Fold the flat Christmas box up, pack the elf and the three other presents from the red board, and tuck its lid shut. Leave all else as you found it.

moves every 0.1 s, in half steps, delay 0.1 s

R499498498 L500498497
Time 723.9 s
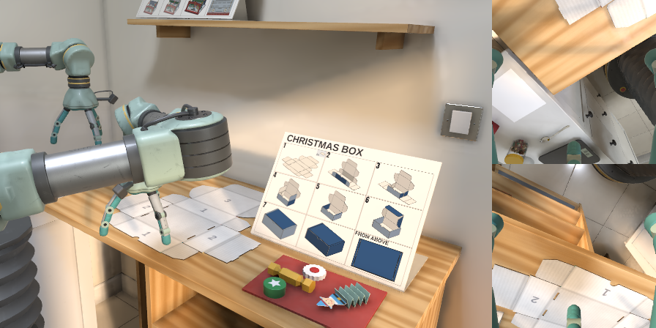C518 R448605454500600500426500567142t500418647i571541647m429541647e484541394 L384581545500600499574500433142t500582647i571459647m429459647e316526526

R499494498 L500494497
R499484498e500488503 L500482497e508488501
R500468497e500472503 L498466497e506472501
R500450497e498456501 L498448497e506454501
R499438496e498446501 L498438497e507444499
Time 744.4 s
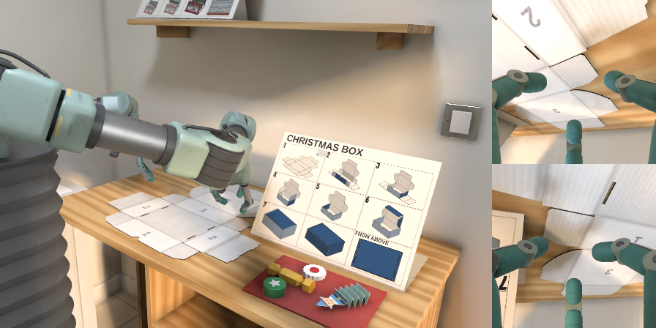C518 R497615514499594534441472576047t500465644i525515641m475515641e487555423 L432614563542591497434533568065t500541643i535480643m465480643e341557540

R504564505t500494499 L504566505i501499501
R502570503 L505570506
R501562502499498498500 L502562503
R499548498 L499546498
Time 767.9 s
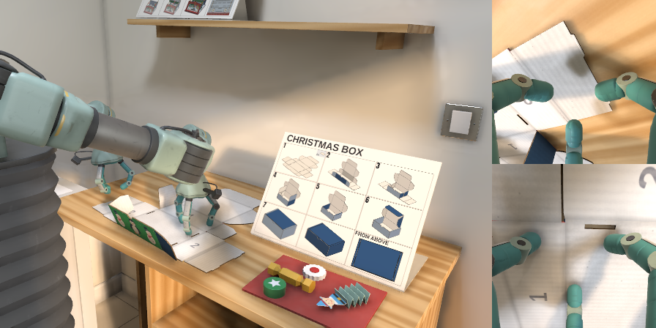C518 R468631511500600500406500466071t500455647i536521646m463522646e472561441 L400625551516598487427521565044t500531633i526485633m474485633e324563539

Rt500501500 L508546497
Ri518506502 L508528491
L513512488500500500500
Ri519507501 L514504485
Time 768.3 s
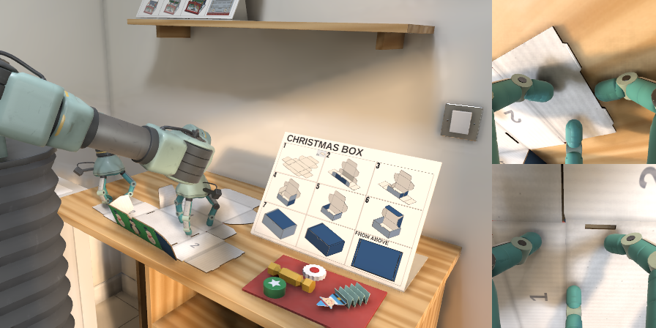C518 R468631512500600501406500466072t500455647i536521646m461522646e472561441 L401634551516598487427520566044t500530633i526485633m474485633e326567537

Ri520507501 L514502485
L510502487
L509500488
L509488488t500498500
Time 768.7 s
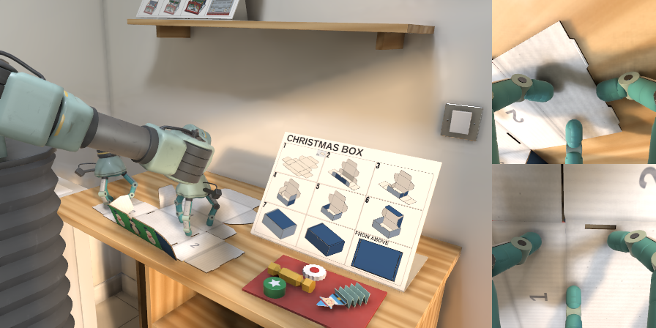C518 R468631511500600500406500466075t500455647i541522646m460522646e472561441 L402634550515598488427519566045t500532633i526485633m474485633e327567537

Ri515506502m494502502 L509476488498500497500t500497500
L512464489495500494500t500495500
Ri514506502 L512458489489500488500t500494498
Ri513506501 L512460489481500482500t500492497
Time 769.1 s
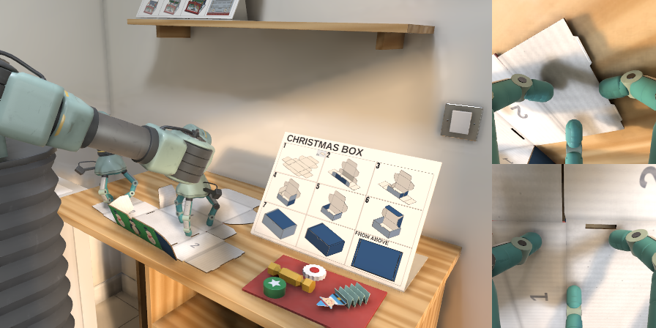C518 R468631512499600500406499466076t500456647i542523647m461523647e472561441 L403630549516598487427521565047t500535635i526485633m474485633e326565538

Ri512506501 L513464488475500474500t500491497
Ri512506502 L513468488470500467500t500490496
Ri511506502 L515470486468500464500t500490496
Rt500499500i510506502m493502501 L516470485468500464500t500489496
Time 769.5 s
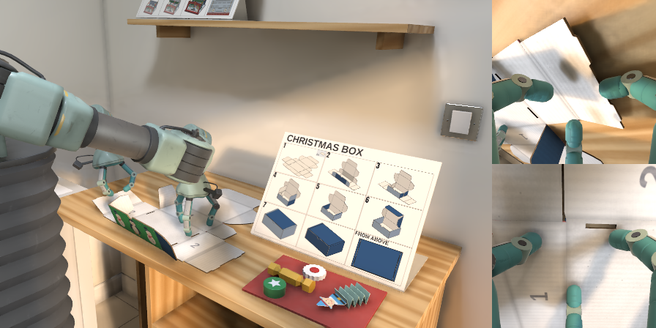C518 R468631512499600500406499466075t500456647i542523647m461522647e472561441 L403625549527593476431536562047t500534634i526485633m474485633e322565538

L510470493469500466500t500501501
Rt500499500i509506501 L510468490470500467500t500505502
L513474488474500469500
L513488488482500479500
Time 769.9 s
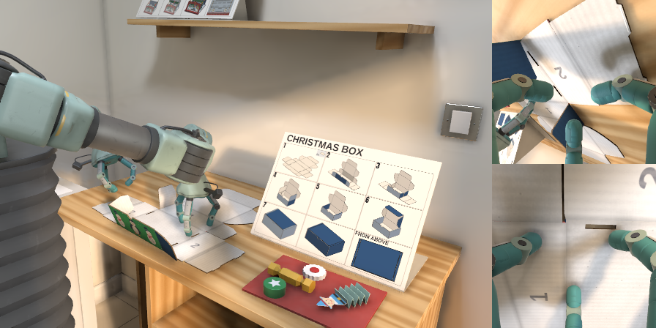C518 R468631511499600500406499466076t500456647i541523647m460523647e472561442 L407620546545580460441561553042t500528632i526485633m474485633e319568536

Ri508505501m495502500 L513502488
Rt500499500 L512512489496500495500
L513506488
Ri507505502 L517478482
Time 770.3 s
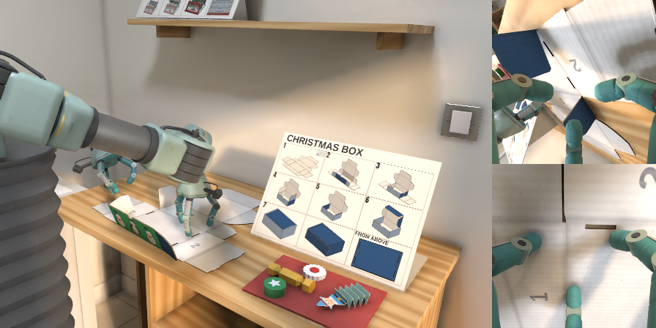C518 R468631511499600500406499466076t500456646i541523646m460523646e472561441 L409619544553571454447570548044t500530633i526485633m474485633e319570534

Ri506505502 L525448476
L531432472
L536430465
Ri505505502 L543438460
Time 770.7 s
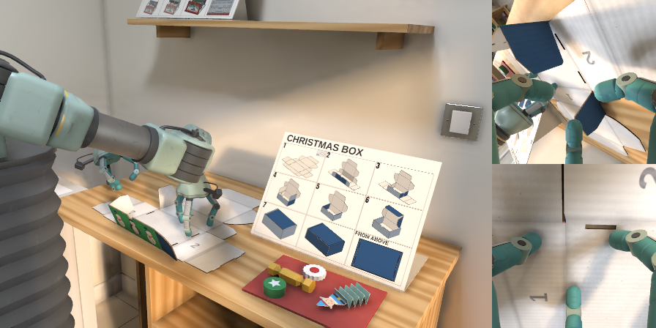C518 R468631511499600500406499466076t500455646i541523646m460523646e472561442 L412613541553571454447570548044t500530633i526485633m474485633e319569535

Rt500498500m496502501 L546444455
Ri504505502 L553454450
Rt500498501 L558462447
Ri503504502 L561472444
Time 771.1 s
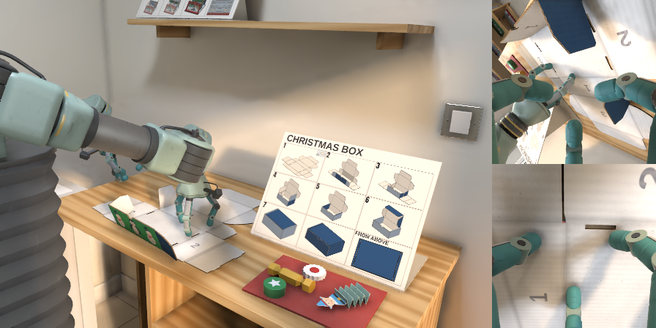C518 R468631511499600500406499466076t500455646i541523646m460522646e472561442 L420604534553571454447570548044t500530633i526485633m474485633e323566537

Rm497502502 L562482443
L564492442
Ri502504502 L559500448
L539502466
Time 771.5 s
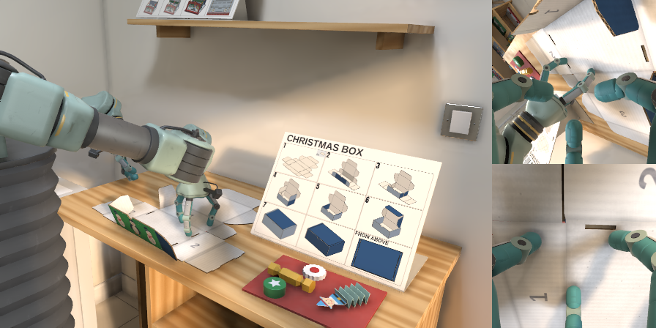C518 R468631511500600500406500466076t500455647i541523647m460522647e472561442 L430600525553571454447570548044t500530633i526485633m474485633e331566537

Rm498502501 L508500491
Ri501504502 L469496528
L433496558
Ri500503502 L415506576
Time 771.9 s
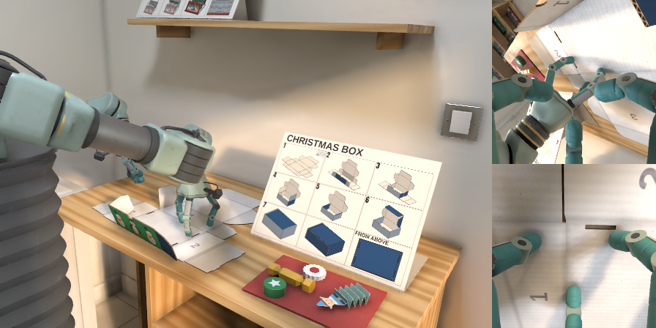C518 R468631511499600500406499466076t500455647i541523647m460523647e472561442 L432600523553571454447570548044t500530633i526485633m474485633e331566537

Rt500498500 L412522579
L416542575
Ri499503502m499502501 L423550568
L436540555
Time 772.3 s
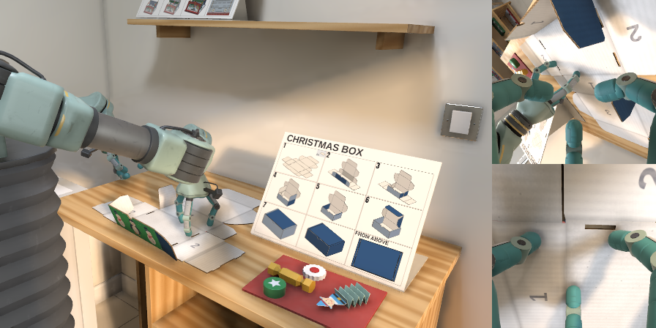C518 R468631511499600500406499466076t500454647i541523647m460522647e472561441 L419603535553571454447570548044t500530633i526485633m474485633e322566537

Rm499502500 L452522543
Rt500499500i498503501 L475506524
Rm500502500
hold
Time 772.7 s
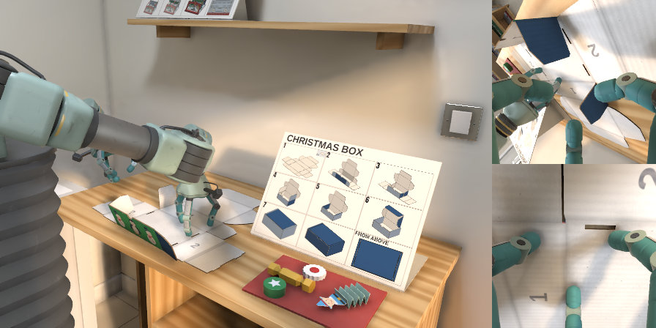C518 R468631511499600500406499466076t500454647i541523647m460522646e472561442 L409609544553571454448571548044t500530633i526485633m474485633e317566537

L502498499
Ri497503501
Rm501502501 L497504502502500503500
L488520511512500513500
Rt500500501i496502501 L480536520522500526500
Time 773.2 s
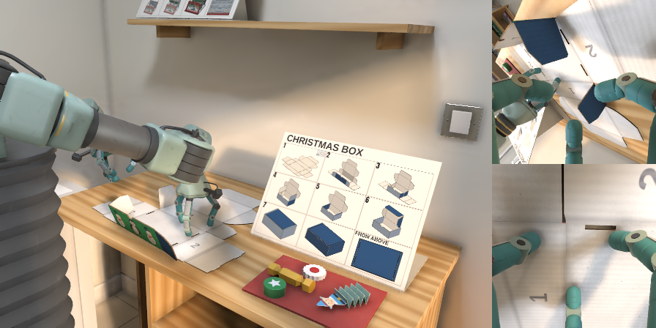C518 R468631511500600500406500466077t500454647i541523646m460523646e472561442 L409609544553571454447570548044t500530633i526485633m474485633e317566537

Rm502502501 L474548525531500534500
L472552526532500536500
Rt500499500i495502502 L472556523533500538500
Rt500500499m502501501 L479558518532500536500
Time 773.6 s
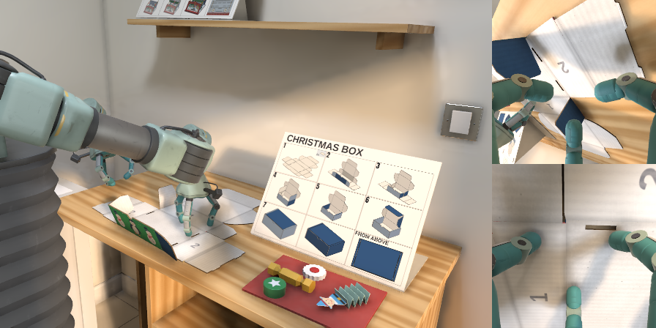C518 R468631511500600500406500466076t500455647i541523646m460523646e472561441 L404617548540585465437553557044t500530633i526485633m474485633e318564538

Ri494501502 L490562510533500538500
Rm503501501 L500562500530500533500
Ri494501501 L506550495521500522500
Rm504501501 L504536495
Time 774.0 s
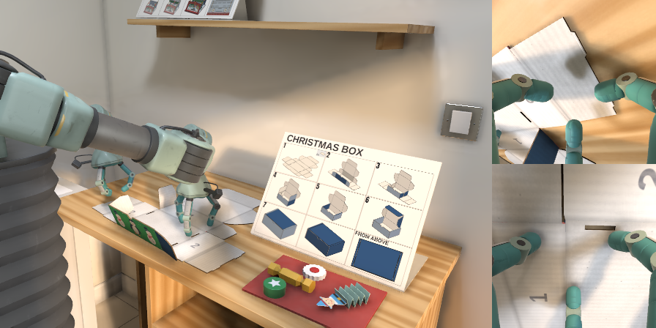C518 R468631511499600500406499466076t500455646i540523647m459523647e472561442 L401629551518597484428524565044t500530633i526485633m474485633e325565538

Ri494501501 L502526496
Rt500500501 L504522495
Ri493501501m505501501 L510514493
L513506490
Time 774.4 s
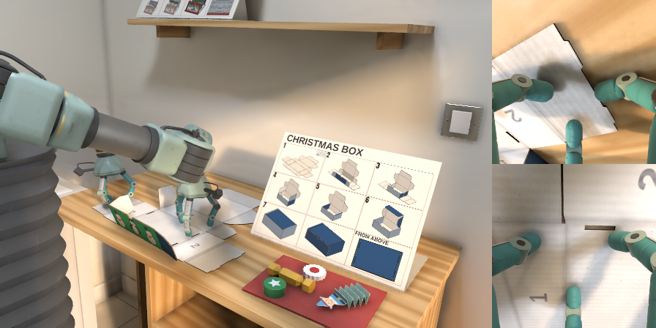C518 R468631511499600500406499466076t500455646i540523647m459523647e472561442 L401634551516598487427521566044t500530632i526485633m474485633e326567537

L515504486
L515504486
Ri492501501m506501501 Lt500500502
Rm506501501 L512500489
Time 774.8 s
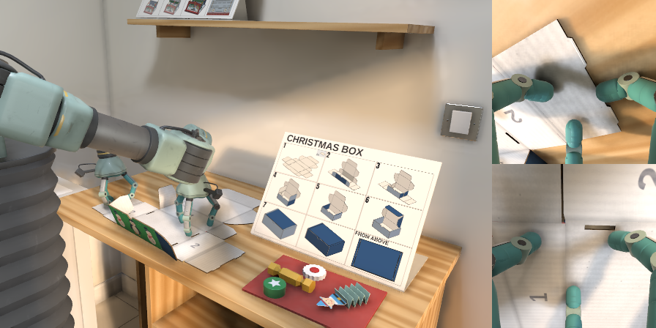C518 R468631511499600500406499466076t500455647i540523647m460522647e472561441 L403634550515598488427519566045t500532632i526485633m474485633e327567537

Rm506501500 L512488489t500497502
L510476487
Ri491501501 L512466486494500495500t500495501
Rm506501500 L510462487489500488500t500492498
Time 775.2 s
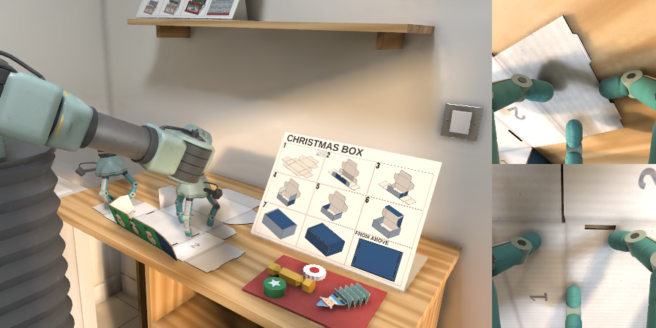C518 R468631511499600500406499466076t500455647i541523647m460523647e472561441 L403633549515598488427519565047t500536635i526485633m474485633e328566537

Rt500500499i490500500 L513462488480500480500t500490497
Rm507501500 L513464488474502472500t500489496
L515466486470502467500t500488495
Ri489500500 L515470484468500464500t500487494
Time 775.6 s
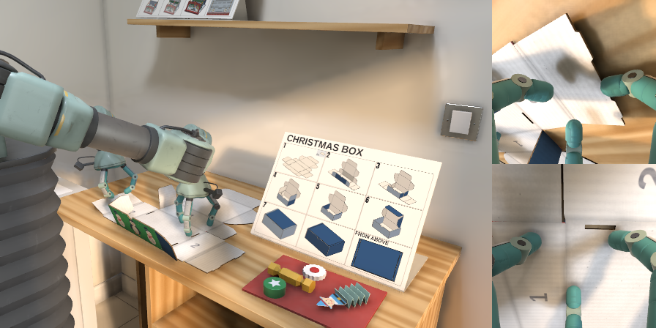C518 R468631511499600500406499466076t500455646i541523647m460522646e472561441 L404626549525594478430533563048t500536636i526485633m474485633e323565538

Rt500500501 L518472481467500462500t500487494
Ri488501500 L520476480469500466500t500488495
Rm507502500 L520484483479502476500
Ri487501500
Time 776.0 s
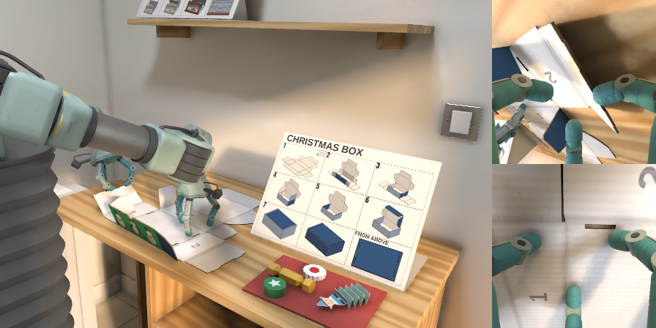C518 R468631511499600500406499466075t500455646i541523646m461522646e472561441 L405621548541584465437554556041t500525628i526485633m474485633e319566537

Ri488500500 Lt500501504
Rt500499500 L508502494496500498500t500504506
Lt500506507
Rm504501500 Lt500508508
